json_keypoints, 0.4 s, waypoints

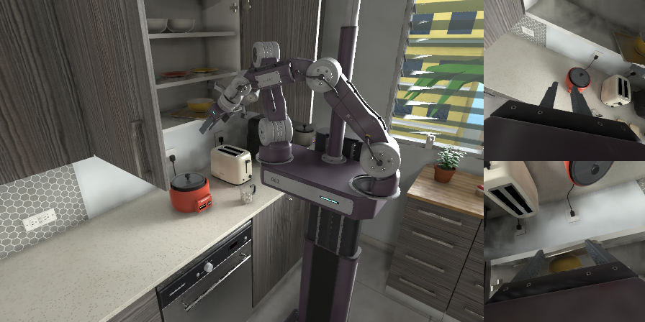R -112 -663 1405, 0 -84 -54, 100 0 1, 96. L 204 -410 1463, 6 -70 -71, -98 -16 8, 32. Camera 899 398 1802, -68 -61 -41, -66 75 -2
{"right": {"points": [-112.6, -561.7, 1469.6, -170.2, -662.9, 1404.9, -54.5, -663.1, 1405.6]}, "left": {"points": [197.6, -326.0, 1548.9, 179.0, -413.9, 1465.3, 229.9, -405.8, 1461.4]}}

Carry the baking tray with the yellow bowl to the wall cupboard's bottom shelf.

{"right": {"points": [-104.0, -580.7, 1470.2, -161.7, -682.0, 1405.7, -46.0, -682.2, 1406.3]}, "left": {"points": [197.3, -327.0, 1548.7, 178.7, -414.9, 1465.0, 229.6, -406.8, 1461.1]}}
